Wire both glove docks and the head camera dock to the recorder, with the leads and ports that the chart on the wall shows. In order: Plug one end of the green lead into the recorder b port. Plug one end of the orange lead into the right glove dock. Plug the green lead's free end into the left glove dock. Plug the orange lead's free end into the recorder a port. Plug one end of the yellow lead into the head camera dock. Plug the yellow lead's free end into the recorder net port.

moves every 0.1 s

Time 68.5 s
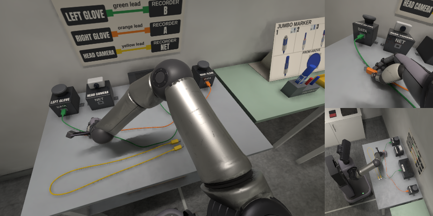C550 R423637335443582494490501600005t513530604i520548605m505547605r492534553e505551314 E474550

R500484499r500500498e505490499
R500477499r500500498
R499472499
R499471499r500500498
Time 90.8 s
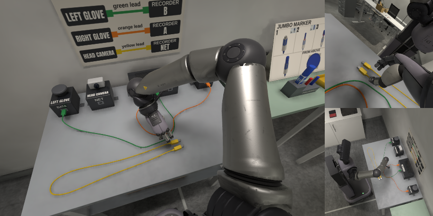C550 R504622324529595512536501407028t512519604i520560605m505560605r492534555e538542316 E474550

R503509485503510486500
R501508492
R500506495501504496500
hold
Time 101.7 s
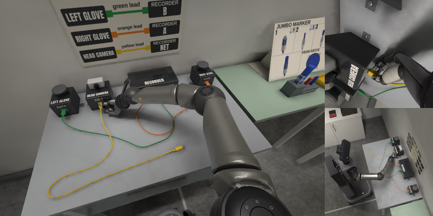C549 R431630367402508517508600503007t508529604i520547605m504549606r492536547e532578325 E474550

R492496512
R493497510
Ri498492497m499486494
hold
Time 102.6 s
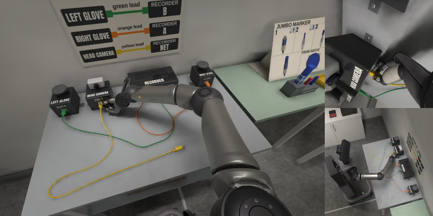C549 R430630369402508517509600503006t506529604i518547604m504550607r492536546e531579324 E474550

R497499495
R498499493
R498499493
hold
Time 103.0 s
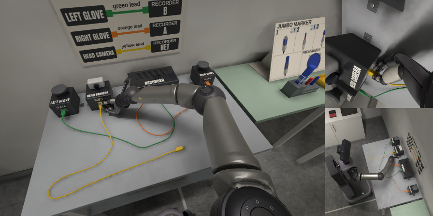C550 R431630367402507518508600503007t508529604i519547605m505550607r492536546e532577324 E474550

Rt506523490i499491496
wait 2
R497498497t502512496i499496498m500492496
Rt499500500i499500500m500499500
R499497497t500498500i499501500m500501500
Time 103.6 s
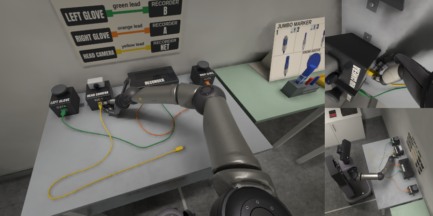C550 R431630367402507518508600503008t508529604i519547604m505550607r492536546e532577324 E474550

R503497496t500497500i500503501m499503500
R510497495t500497499i500504500m499503499
R518495493t501493500i500509501m500508499r500499502
R525485491t503492500i500511500m500509498r500498505
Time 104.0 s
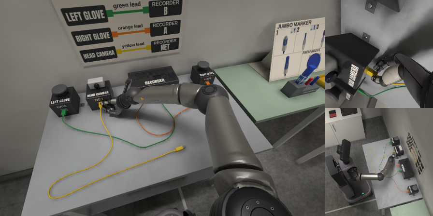C550 R433630366402507518508600503016t508525604i519552605m504555607r492536547e535576324 E474550

R530474487499501499500i501508501m501506499r500498507
R531469482494505493500t503497500r500498505
R532470477488509485500r500500504
R533476474483513477500m500499500
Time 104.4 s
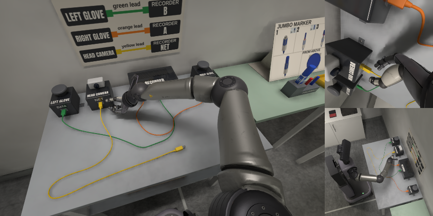C550 R442622362403513521513599498029t512519604i520560606m505561606r492533553e544567323 E474550

R534481473481515472500r500500502
R535486472481515469500
R535490471481515468500r500500501e491463491
R534493471482514467500
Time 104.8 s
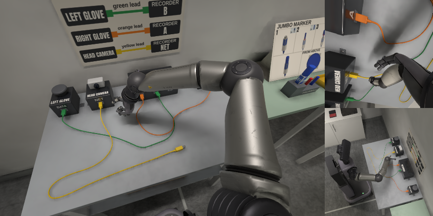C550 R453618354415545529538589476028t512519604i520560606m505560605r492534555e545554320 E474550

R532495471483513466500
R531496472484512465500
R531498472484511465500
R532498472485511465500
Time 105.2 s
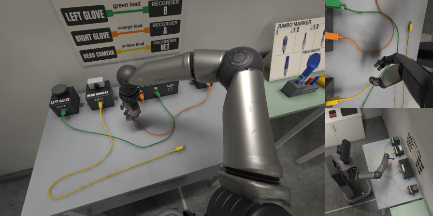C550 R464618346440575528561565455028t512519604i520560606m505560605r492534556e539546318 E474550

R533499472486511464500
R534500471488512464500
R535501470489512464500
R536501468491514465500
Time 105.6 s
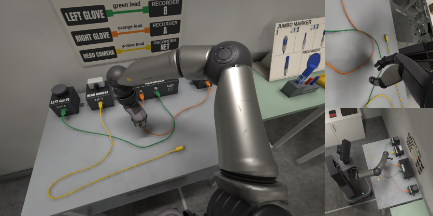C550 R475619337474594522573533440028t512519604i520560606m505560605r492534556e531543317 E474550

R538502467493515467500
R541503465496518469500
R544504464498520471500
R547506462501523474500
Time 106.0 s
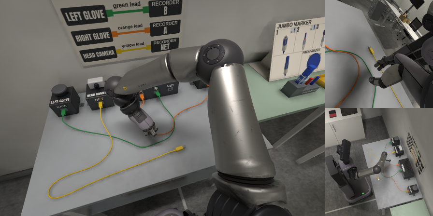C550 R489620327510598517567506426028t512519604i520560606m505560605r492534556e528542316 E474550

R548507463503525478500
R544509466505524484500
R537509471506522489500
R527510478506518494500
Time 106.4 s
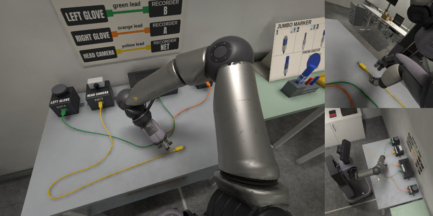C550 R503623317533593516548498412028t512519604i520560606m505560605r492534556e532540316 E474550

R518509485505514497500
R510507491503509499500
R505505495
R501503498501502500500
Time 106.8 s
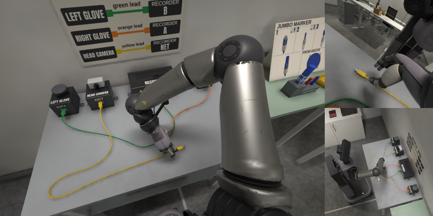C550 R508625313537592515536501407028t512519604i520560606m505560605r492534556e535540315 E474550

hold
hold
hold
R504505501
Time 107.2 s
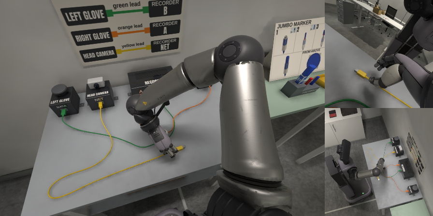C550 R508626313537591515536501407028t512519604i520560606m505560605r492534556e535540315 E474550

R508511503
R512518505500501499500
R513523506
R511524505
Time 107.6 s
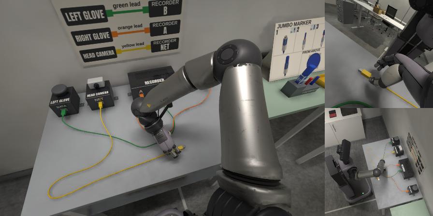C550 R512631315538591515535501406028t512519604i520560606m505560605r492534556e536542317 E474550

R508522504
R505517503
R504512501
R502507500
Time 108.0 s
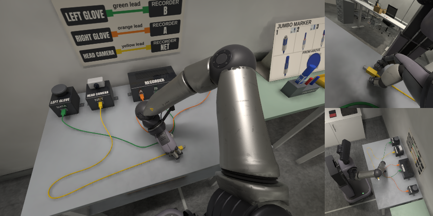C550 R513637316538591515535501406028t512519604i520560606m505560605r492534556e536546318 E474550

hold
hold
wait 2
Rt500504501i500493500m500495500
hold
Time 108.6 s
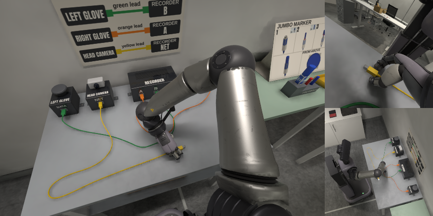C550 R514637316538591515535501406027t512519604i520559606m505559606r492534556e535546318 E474550

Ri500493500m500494500
Rt500505500i500493500m500494500
Rt500505500i500493500m500494500
Rt500506500i500493500m500494500
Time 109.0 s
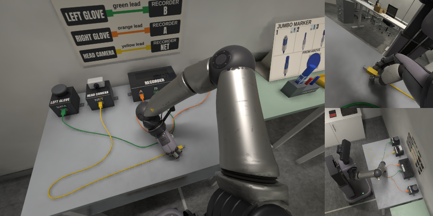C550 R514637316538591515535501406013t512525605i520550606m505552606r492534556e535546318 E474550

Rt500506500i500493500m500494500
Rt500502499i499496499m500498499
Rt501509497i498493497m500496498r500500499
Rt502517494i497491496m500494496r500500497
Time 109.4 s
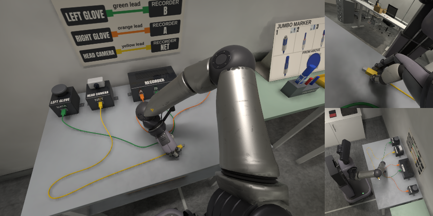C550 R514637316538591515535501406011t512524605i521547606m505549606r492534555e535546318 E474550

Rt503523492i497490496m500492496
Rt503521492
Ri498489496m499492496r500500498
Rt503520493r500500498
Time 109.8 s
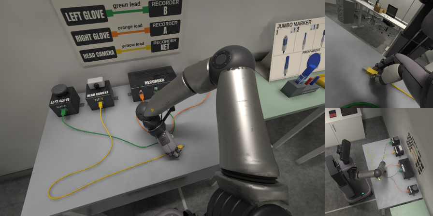C550 R514637316538591515535501406009t512527604i520547606m506549605r492534552e535546318 E474550

Ri498488495m499491496r500500498
hold
R499497499r500500498
R499495499
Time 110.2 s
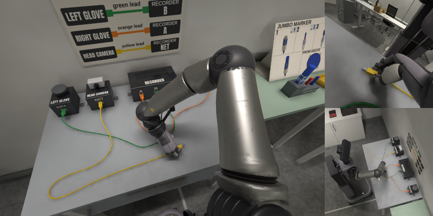C550 R514637316538591515535501406009t512526605i521546606m505549605r492534550e536546318 E474550

R499490499
R499484499r500501498
R500478499
R500472499
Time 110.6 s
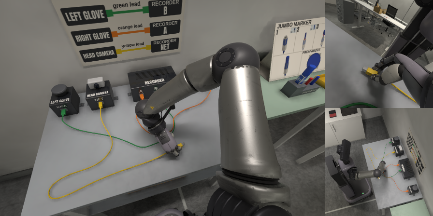C550 R514634316538591515535501406009t512526605i521546606m505549605r492535548e537544317 E474550

R500471499
R500474499t504520493r500501499
R500480499
R499487499
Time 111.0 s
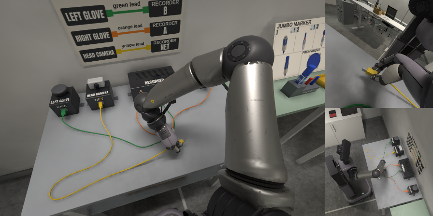C550 R514626316538591515535501406009t512526605i521547606m505549605r492536547e540539315 E474550

R499492499
hold
hold
hold
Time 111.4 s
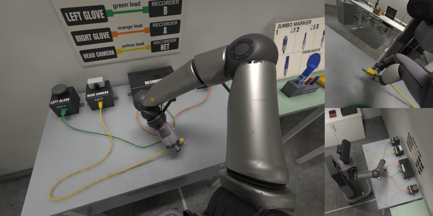C550 R514624316538591515535501406009t512526605i521547606m505549605r492536547e540539314 E474550

hold
R498497501505499502500t504518494i497490496m500492496
R496495504510499504500t503517495i497491497m500493497
R492494509517498507500t503516495
R487494516522497509500t503515496i498491497m499494498
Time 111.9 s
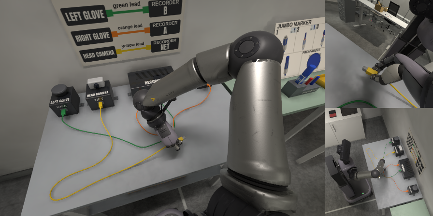C550 R513623317535591523536509407009t512526605i520547606m506549605r492536547e541536313 E474550

R482494523527496512500m499494497
R477495529530494514500t503514496
R475496533532493516500i498492497
R473497535531491517500t502514496m500495498
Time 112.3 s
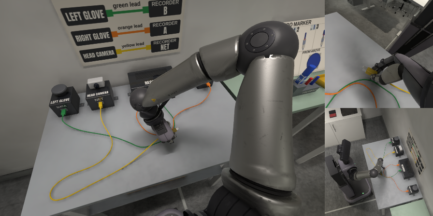C550 R507622326522584550537540416009t513526605i521547606m505548605r492536547e541531309 E474550

R472498536530489517500t502513496
R472498538529487518500
R472499539527485519500
R474499539526483520500
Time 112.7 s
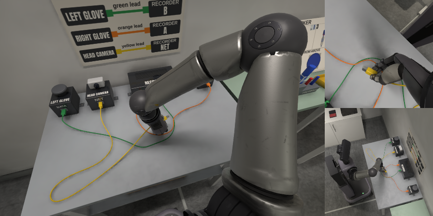C550 R498621339500566575536570438009t513526605i520547606m505549606r492536547e541528307 E474550

R477500540523480521500
R481500541521478521500
R488502542518475522500
R495503542516473522500
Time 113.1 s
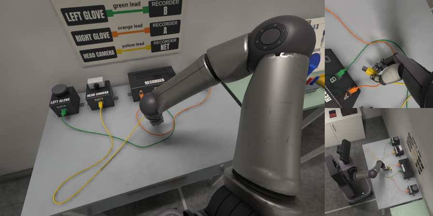C550 R491620352471544585528589464009t513526605i520547606m505549606r492536547e545530308 E474550

R507505540513471521500
R518506536510470520500
R530508530508468518500
R538509524506467517500
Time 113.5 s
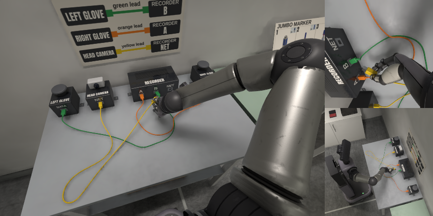C550 R493621364438525575516597481009t513526605i520547606m505549606r492536547e562539307 E474550

R544509519504466515500
R548508516502465513500
R548508517500464511500
R547508518499465509500
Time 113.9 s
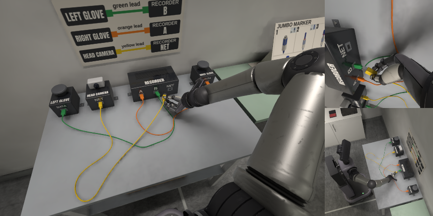C550 R505624369413511548507599489009t513526605i520547606m505549606r492536547e567540306 E474550

R540509520498468506500
R532509520498474504500
R521509519498482502500
R511507518
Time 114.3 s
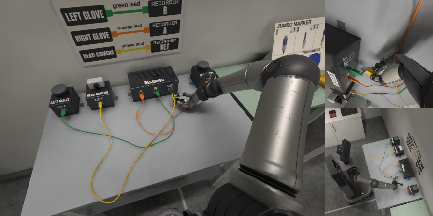C550 R516627374402507520505599489009t513526605i520547606m505549606r492536547e562548312 E474550

R504505514
R501503510
hold
R499500503
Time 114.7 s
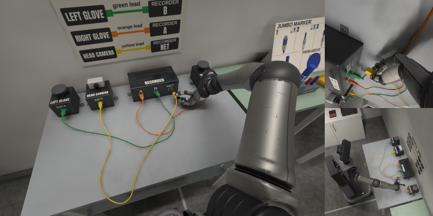C550 R517628378402507517505599488009t513526605i520547606m505549606r492536547e560553315 E474550

R499500501
Rt501513496
hold
hold
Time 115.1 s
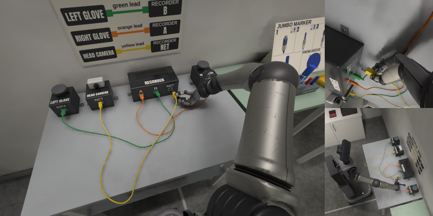C550 R517629379402507517505599488009t512526605i520547606m505549606r492536547e560553315 E474550

hold
R498501503500498500500
R496502507500497499500
R494504511499495499500
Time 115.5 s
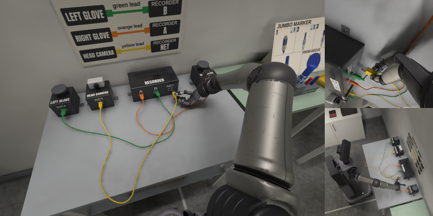C550 R517629380401507516505599488009t512526605i520547606m505549606r492536547e559554316 E474550

R493504512499495499500
R494503511499496499500
R495501510
R496500508500499500500
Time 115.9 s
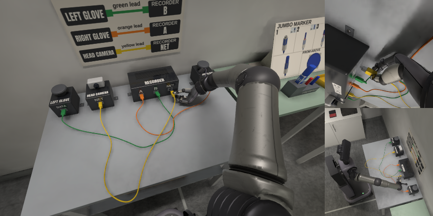C550 R515630383401508511507599487009t512526605i520547606m505549606r492536547e555559319 E474550

R497500507
R497500506
R498499505
R498499504
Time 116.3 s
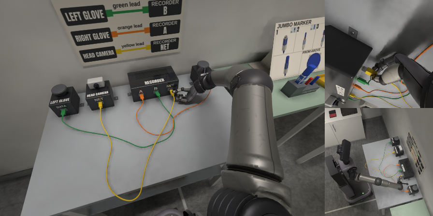C550 R515631385401508511506599487009t512526605i520547606m505549606r492536547e553561320 E474550

R498498503
R499498503
hold
hold
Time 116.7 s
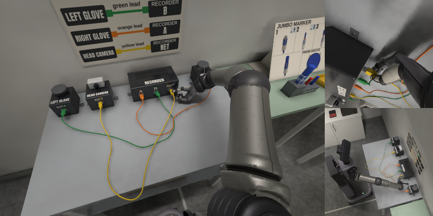C550 R515631386401508511506599487009t511526605i520547606m505549606r492536547e552562320 E474550

hold
hold
R498499501t504519493i498490496m499492496
R497499502t504525490i497487495m499489494
R496498505t504526489
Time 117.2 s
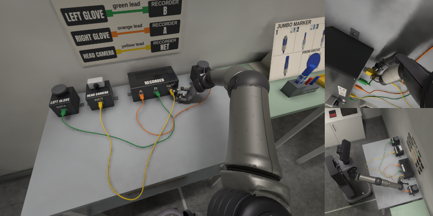C550 R514631387401508511506599487008t512527605i520547606m504549605r492536547e552562320 E474550

R496498508i497487494
R495498510i497486494
R495497512
R494497513t506524490m500488494
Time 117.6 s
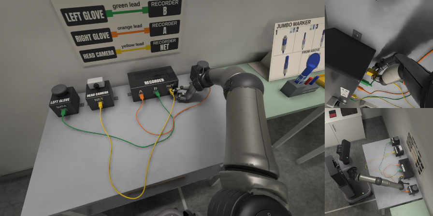C549 R514631389401508510507599487008t509528604i521547606m504550605r492536547e550565322 E474550

R493496513
R493496512
R493496510t510523491i496485494m500487494
R494496509
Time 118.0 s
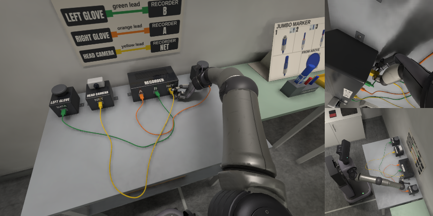C549 R513630391401508510507599487007t506529604i520548606m504550606r492536547e548568323 E474550

Rt508523491
hold
hold
R495497506
hold
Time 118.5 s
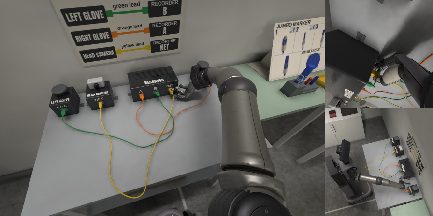C549 R513630392401508510507599487007t504529603i520548606m503550606r492536547e548569323 E474550

hold
R496497501
R497498497
R498498494
R499499493
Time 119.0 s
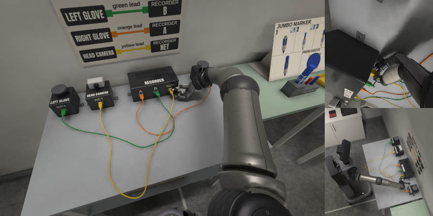C550 R513630390401508511507599487007t505529603i520548606m503550606r492536547e549566322 E474550

R499499493
hold
hold
hold
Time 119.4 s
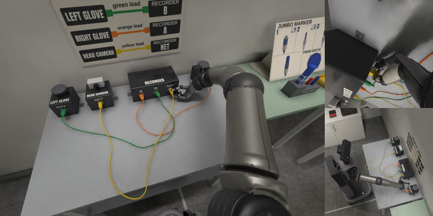C550 R513630389401508511506599488008t507528604i520548606m504550606r492536547e550565321 E474550

Rt506523491m501488494
hold
Rt504518494i498489496m500491496
R499498497t501506499i499496499m499497499
R500497498t500499500i500501500m499501500
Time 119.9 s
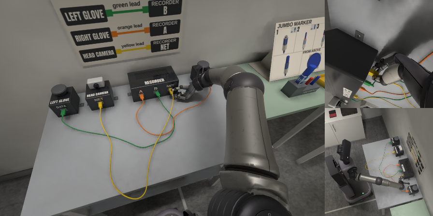C550 R513630389401508511506599487009t507528604i521548607m504550606r492536547e550564321 E474550

R502497498t500498500i499502500m499502500
R505497497t500497499i500503499m499503499
R512497497t500496499i499503499m499504499
R519495496t502492500i500513499m500509499r500499504
